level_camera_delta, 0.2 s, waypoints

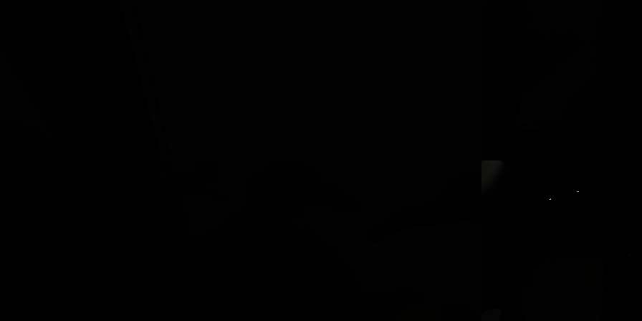R 325 278 138, 0 100 0, -50 0 87, 152, tips 0 -92 177, 15 90 178, -15 90 178. L -140 461 595, 40 63 66, 72 23 -66, 152, tips 0 92 177, 15 -90 178, -15 -91 178. Camera 1644, 0 48 88, 100 0 0

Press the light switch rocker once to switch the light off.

R499499498500500500500 L476465416499501500500t500500500i500499500
